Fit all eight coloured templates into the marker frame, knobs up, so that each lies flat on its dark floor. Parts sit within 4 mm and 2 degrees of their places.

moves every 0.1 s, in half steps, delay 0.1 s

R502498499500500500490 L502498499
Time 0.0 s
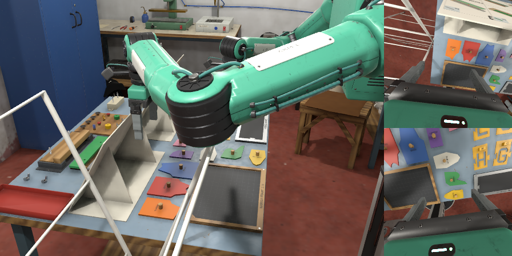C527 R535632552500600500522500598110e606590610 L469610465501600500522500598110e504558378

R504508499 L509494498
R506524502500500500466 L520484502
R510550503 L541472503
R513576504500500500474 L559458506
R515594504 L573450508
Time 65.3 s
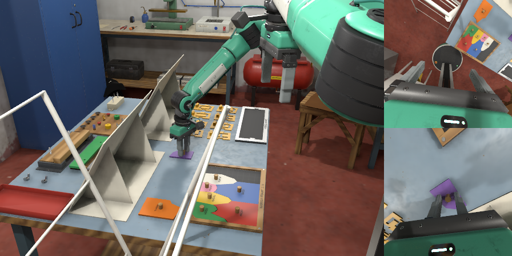C527 R491682555500600500441500419019e558572589 L544570429501600500487500599110e548528337

hold
R502496499e493496496
R502486499
R501474498
R502462499
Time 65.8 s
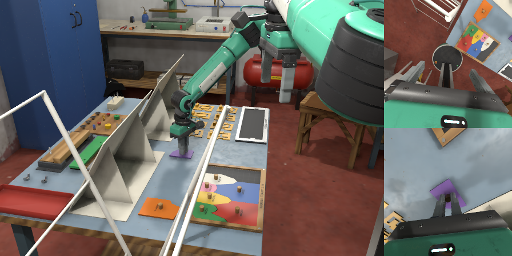C527 R491681555500600500441500419013e558571590 L544570429501600500487500599110e548528337

R502456499
R502460499
R502470499
R502482499
hold
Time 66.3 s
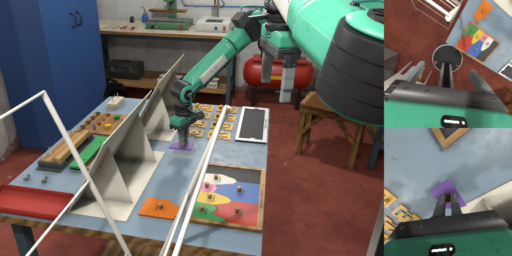C527 R491672555500600500441500419013e559566593 L544570429501600500487500599110e548528337

hold
hold
R506498493502488501500
R512498487502472501500
R518498480500450500500
R525498478500430500500
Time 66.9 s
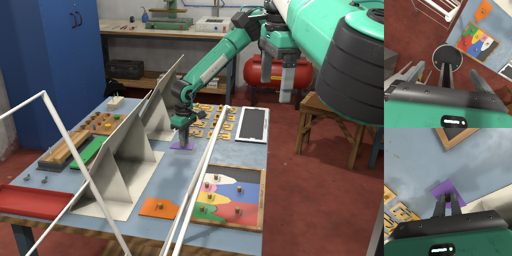C527 R492672554500600501449501414013e559566593 L544570429501600500487500599110e548528337

R530496473500418500500
R531496469500414500500
R531498469500412500500e492492498
R531498469500410500500e490490497
R530496469498410499500
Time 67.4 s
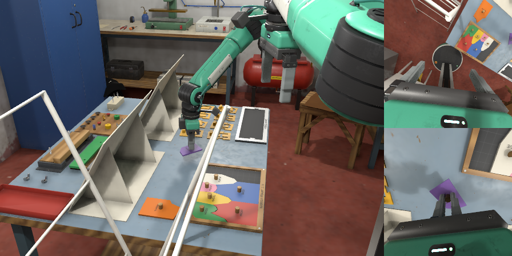C527 R499672547499600501522501402013e560564594 L544570429501600500487500599110e548528337

R531498469499412498500
R531498469500412500500
R532498467500412500500
R531496469500412500500
R531498469500410500500e487492494
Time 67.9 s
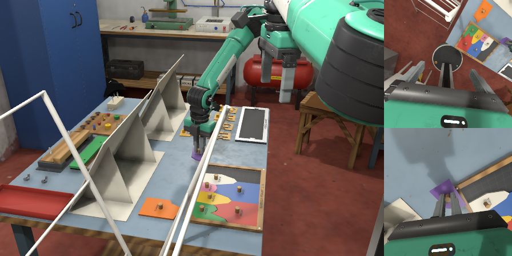C527 R506672539500600500588501452013e559563594 L544570429501600500487500599110e548528337

R531498469500410500500e484492491
R531496469500410500500e486494492
R531498469500412500500e484496489
R531500469501410498500
R529506471500416500500
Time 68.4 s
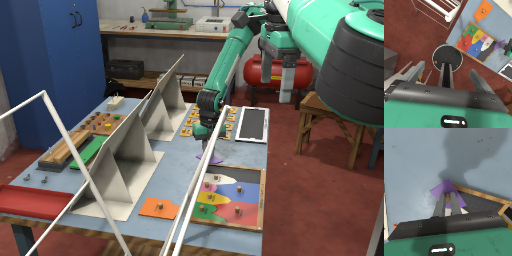C527 R515672531499600500594500534013e556561593 L544570429501600500487500599110e548528337

R528516475500424500500
R520524481500448500500
R511526489500472500500
R507518496
hold
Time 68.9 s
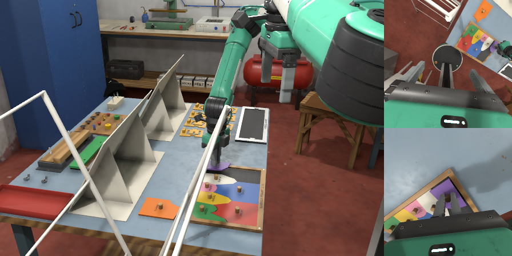C527 R520677525500600500560500580013e552563589 L544570429501600500487500599110e548528337

R500498500500500500500
hold
hold
R502500499
R501502498
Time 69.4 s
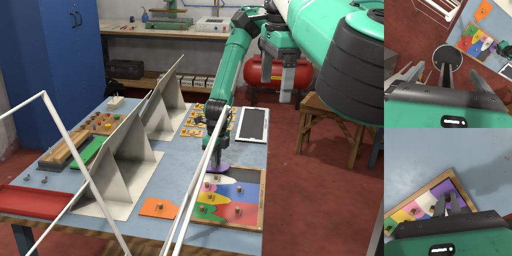C527 R520678525500600500559500581013e552563589 L544570429501600500487500599110e548528337

R502506499499500502500
R502506499
R502506499
R502506499
R502504501
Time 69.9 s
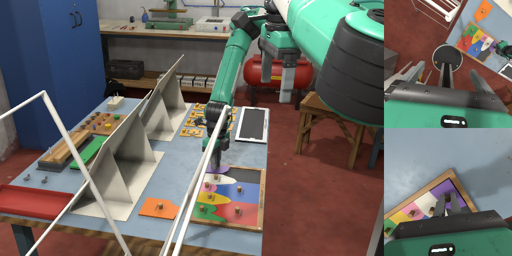C527 R520680525499600500559501581013e552564588 L544570429501600500487500599110e548528337

R499502502
R499500502
hold
R502500501
hold
hold
R502500501500500500523
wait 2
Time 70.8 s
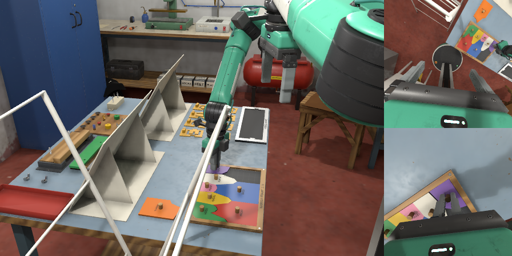C527 R519681526499600500559501581013e552565588 L544570428501600500487500599110e548528337

hold
hold
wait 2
R502496499
hold
hold
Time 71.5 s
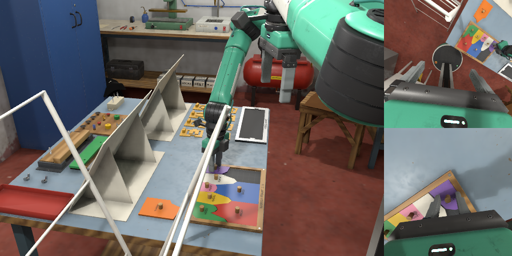C527 R519681526499600500559501581036e552565588 L544570429501600500487500599110e548528337

hold
R502480499
R499464496
R482454476
R465454453
R449470436502498501500e449500452
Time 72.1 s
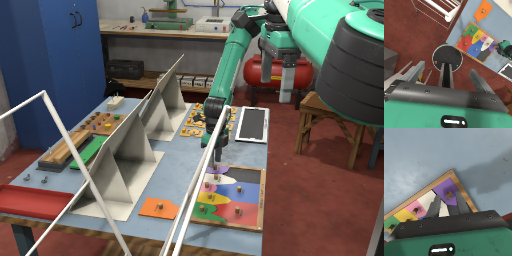C527 R518675524499600500559501581036e552562589 L544570429501600500487500599110e548528337

R438488426
R433496419
R433496415500498500500
R433496415
R431496414500498500500
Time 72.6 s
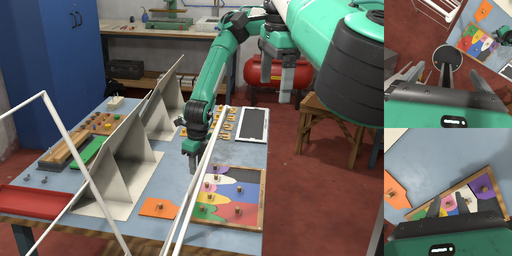C527 R501671504500600501558500581036e538565573 L543570428501600500487500599110e547528337

R431498414
R431498414499498502500
R432498416499498502500
R440498427
R454496443500498500500
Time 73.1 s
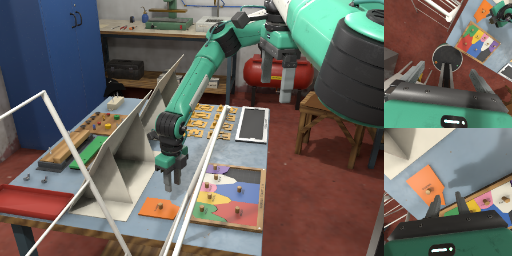C527 R481671481500600500557500582036e527570548 L544570428501600500487500599110e547528337

R471496463
R486498484
R497498497499500502500
hold
R504498501
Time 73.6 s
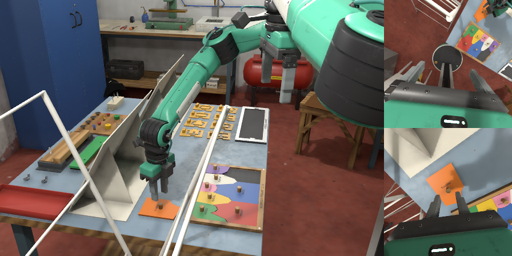C527 R474671472500600500556500583036e524571537 L544570428501600500487500599110e547528337

R502500501
R502512501
R502524501
R504534501
R504538501
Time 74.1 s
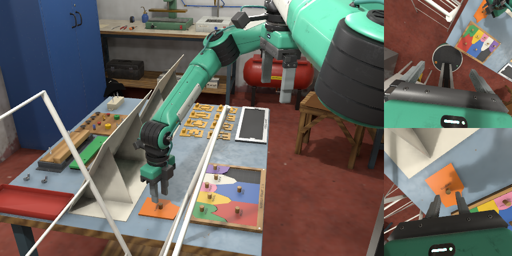C527 R473674472500600500556500583036e525573536 L544570428501600500487500599110e548528337

R504534501499502502500
R502526501
R502516501500500500500
R502504501
hold
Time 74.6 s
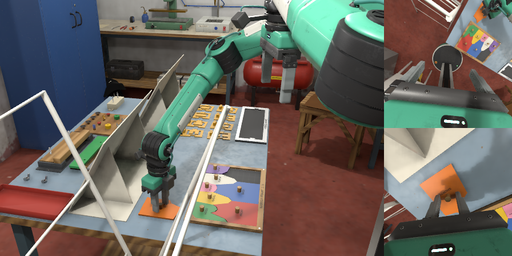C527 R474682473500600500556500583036e527578532 L544570428501600500487500599110e548528337

R502496501500500500464
hold
hold
hold
R502496501
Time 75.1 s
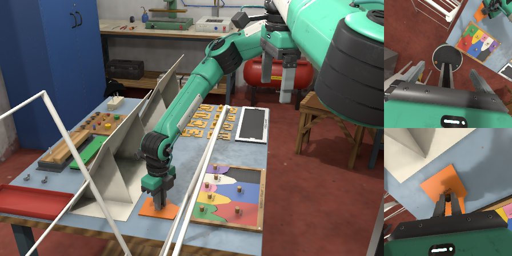C527 R474682472500600500556500583013e527578532 L544570428501600500487500599110e547528337

R502488501
R502476501
R504462501
R504454501
R502460501
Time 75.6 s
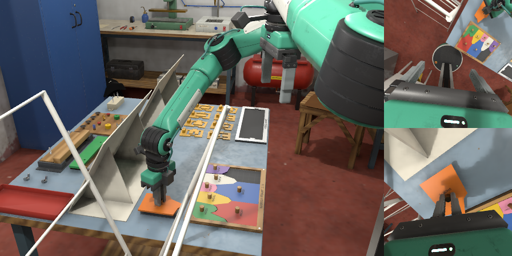C527 R474678472500600500556500583013e526575534 L544570428501600500487500599110e548528337

R502470501
R504484501
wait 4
R502498501
R501498502
hold
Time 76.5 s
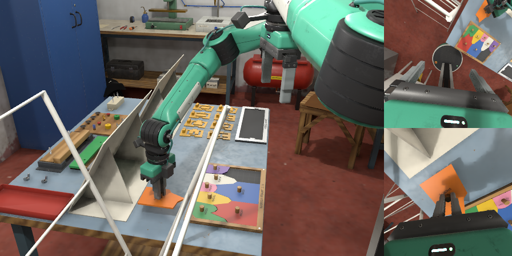C527 R474672473500600500556500583013e525572537 L544570428501600500487500599110e548528337

hold
hold
R513498506500514500500
R527498514500530500500
R543498525499550502500
